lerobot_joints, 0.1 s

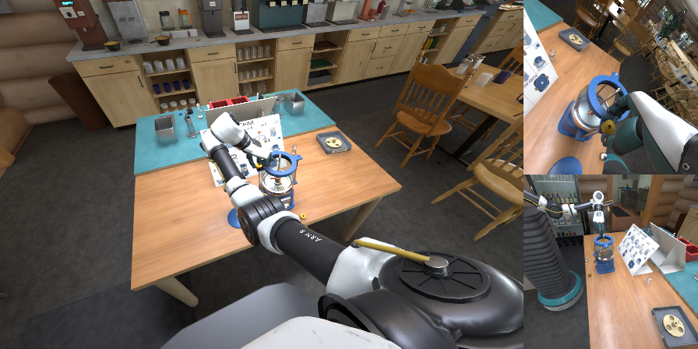R joints 47 -8 52 -42 -108 100, 564 -256 288, 0 1 -100, -23 -97 -1, 23, tips 13 27 124, 24 65 125, 6 64 125, -10 42 56, -22 42 51. Torso joints 459. Base. Head -25 48. Camera 64 -36 839, 61 -28 -74, -42 -91 0
{"j1.pos": 47.0, "j2.pos": -8.4, "j3.pos": 52.2, "j4.pos": -42.1, "j5.pos": -108.4, "j6.pos": 99.7, "grip.pos": 24, "thumb_x.pos": 13.5, "thumb_y.pos": 26.8, "thumb_z.pos": 124.1, "index_x.pos": 24.2, "index_y.pos": 65.1, "index_z.pos": 124.8, "middle_x.pos": 6.4, "middle_y.pos": 64.4, "middle_z.pos": 125.0, "ring_x.pos": -10.2, "ring_y.pos": 41.7, "ring_z.pos": 56.0, "little_x.pos": -21.8, "little_y.pos": 41.6, "little_z.pos": 50.6, "t1.pos": 459.0, "forward.pos": 0.0, "left.pos": 0.0, "turn_left.pos": 0.0, "pan.pos": -24.9, "tilt.pos": 48.0}

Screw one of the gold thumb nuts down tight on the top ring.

{"j1.pos": 36.9, "j2.pos": -9.1, "j3.pos": 70.6, "j4.pos": -43.7, "j5.pos": -96.8, "j6.pos": 69.8, "grip.pos": 36, "thumb_x.pos": 14.5, "thumb_y.pos": 21.3, "thumb_z.pos": 124.1, "index_x.pos": 24.0, "index_y.pos": 71.4, "index_z.pos": 124.9, "middle_x.pos": 6.3, "middle_y.pos": 73.5, "middle_z.pos": 125.0, "ring_x.pos": -10.2, "ring_y.pos": 40.7, "ring_z.pos": 60.0, "little_x.pos": -20.9, "little_y.pos": 39.6, "little_z.pos": 54.1, "t1.pos": 458.9, "forward.pos": 0.0, "left.pos": -0.1, "turn_left.pos": 0.0, "pan.pos": -24.8, "tilt.pos": 48.1}
